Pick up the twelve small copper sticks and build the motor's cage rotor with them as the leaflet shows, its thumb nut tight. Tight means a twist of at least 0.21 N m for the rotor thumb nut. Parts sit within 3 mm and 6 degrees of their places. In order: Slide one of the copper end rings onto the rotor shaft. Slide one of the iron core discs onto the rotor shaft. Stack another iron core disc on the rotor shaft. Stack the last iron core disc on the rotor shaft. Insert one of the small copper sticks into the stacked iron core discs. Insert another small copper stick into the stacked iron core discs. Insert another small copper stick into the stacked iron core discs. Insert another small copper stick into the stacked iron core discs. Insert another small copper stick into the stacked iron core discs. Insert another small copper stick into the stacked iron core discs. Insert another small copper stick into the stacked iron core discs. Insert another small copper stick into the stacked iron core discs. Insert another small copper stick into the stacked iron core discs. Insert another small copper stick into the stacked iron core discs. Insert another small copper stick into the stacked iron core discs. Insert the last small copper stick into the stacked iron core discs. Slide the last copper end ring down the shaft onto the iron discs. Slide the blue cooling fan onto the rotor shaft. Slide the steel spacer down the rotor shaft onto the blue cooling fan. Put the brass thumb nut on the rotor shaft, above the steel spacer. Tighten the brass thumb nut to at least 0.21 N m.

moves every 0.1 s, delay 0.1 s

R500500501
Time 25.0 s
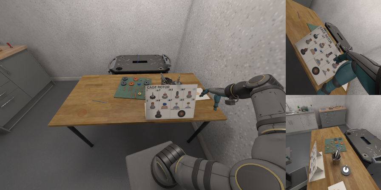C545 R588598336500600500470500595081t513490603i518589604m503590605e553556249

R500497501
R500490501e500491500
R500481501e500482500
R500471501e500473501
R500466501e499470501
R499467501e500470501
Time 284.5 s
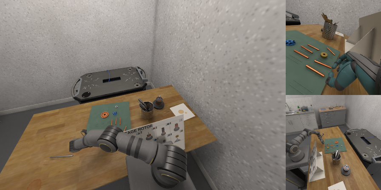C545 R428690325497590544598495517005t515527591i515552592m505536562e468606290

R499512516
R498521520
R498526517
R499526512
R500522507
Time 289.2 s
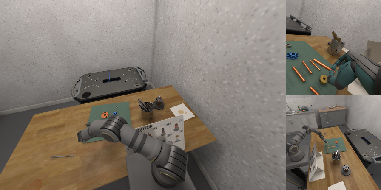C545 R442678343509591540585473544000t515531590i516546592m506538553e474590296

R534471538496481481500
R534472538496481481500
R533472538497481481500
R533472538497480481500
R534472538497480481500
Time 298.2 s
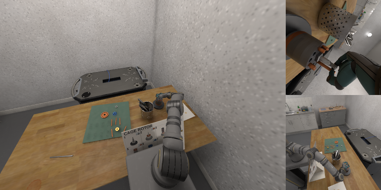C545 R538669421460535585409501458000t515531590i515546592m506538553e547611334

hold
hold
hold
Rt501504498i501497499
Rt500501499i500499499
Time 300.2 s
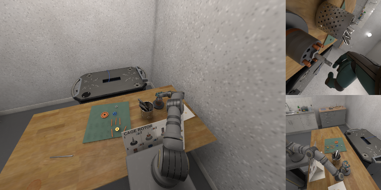C545 R537663421460534585409501458007t515525590i515554592m506536562e545606334

hold
hold
hold
R495497499500504501500t499502501i500498500
R489494498499508503500t500502500i501497499
R481490495498514506500t500501500i500498500
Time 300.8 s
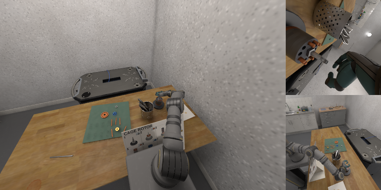C545 R537661421462534586409500459006t515526591i515554592m506536562e544603333

R474488493496519508500t500501499i500498499
R469486491495522509500t500500501i499500500
R466485490495524509500t500500499i500498499
R464485490495524509500t501503499i501496499m500500498
R464484490495525510500t500499500i500500501m500500501
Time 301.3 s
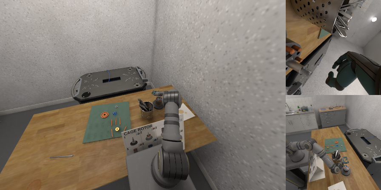C545 R528657419481535592402489484004t515527590i515551591m506536562e535586330

R465485490494525510500t500499501i500501501
R465484490494525510500
R465484490494525510500i500501500
R465484491494525510500
R465484491494525510500
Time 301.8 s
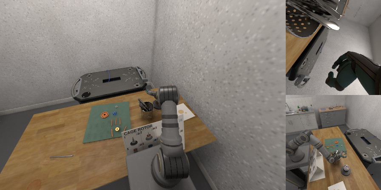C545 R515651415506541591404476517005t515527591i515552592m506536563e526573322

R466485491494525510500
R466486489495525511500
R467488488495525511500
R466490486495525512500
R467492485495525513500
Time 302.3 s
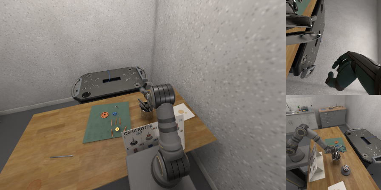C545 R503646411528549582419466548005t515527591i515552592m506536563e517566314

R467495482496525513500
R468498480496524514500
R469501478497524515500
R470503476497523516500
R471506474498523516500
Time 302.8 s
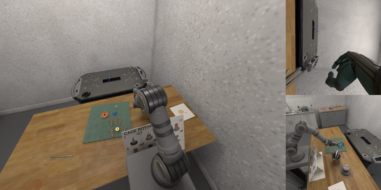C545 R491644404542560569445457571005t515527591i515552592m506536563e508565309

R472509472498522517500
R472512469498522517500
R473514467499522518500
R474517465500521519500
R474519463500520519500
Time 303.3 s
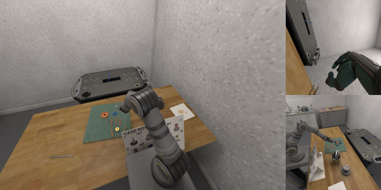C545 R480648393544571555478449583005t515527591i515552592m506536563e500568307

R475521462501520520500
R476523461501519520500
R476524460502519520500
R477525459502519520500
R477526458503519520500
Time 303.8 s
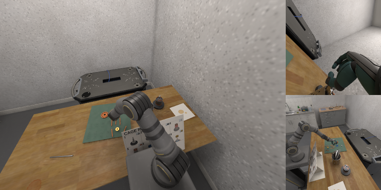C545 R470657378537581546513447584005t515527591i515552592m506536563e494572306

R477526458503519520500
R477526458503519520500
R477526458502519520500
R478526458502519520500
R477527458502519520500
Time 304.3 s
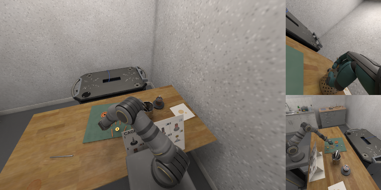C545 R461667362525588541547452574005t515527591i515552592m506536563e486579305

R477526458502519520500
R477526458503518520500
R477526458502518521500
R478526458503518521500
R478527458502519521500
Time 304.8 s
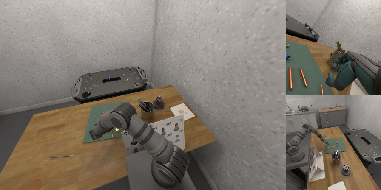C545 R452677346511591540574466558005t515527591i515552592m506536563e480586303

R478526458502519520500
R478526458502518520500
R479524461502517519500
R482521466502514516500
R486516474501512513500
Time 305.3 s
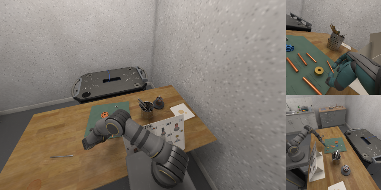C545 R443687330496591542592486538005t515527591i515552592m506536563e475593300

R491510483
R496506491500504505500
hold
hold
hold
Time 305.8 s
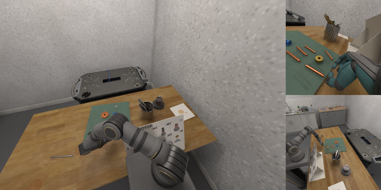C545 R439691324492590543595495530005t515527591i515552592m506536563e474595299

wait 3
R501499501
hold
hold
R500505509
R498512516
R497521520
R497526518500499500500
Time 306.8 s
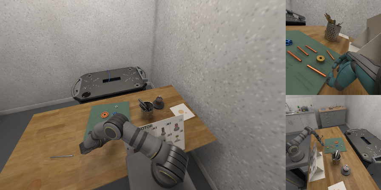C545 R439694328492590543595495530005t515527591i515552592m506536563e473598300

R498526512
R499523507
R500515503
hold
hold
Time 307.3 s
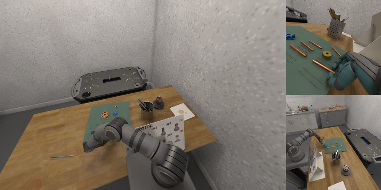C545 R438702331491590543595495530005t515527591i515552592m506536563e472605300

hold
hold
Rt500505500i500495500
R500499501
R499499501t500505500i501495500
Rt500504500i501495500
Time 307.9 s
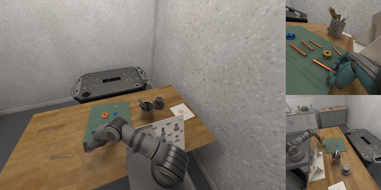C545 R438702331491590543595495531000t515531591i515548592m506536563e472606300

Rt500499499i500499499
Rt500501498i500497498m500500499
R501500498t501503497i501495496m500500497
R503501495
R503504495t501505498m500500497
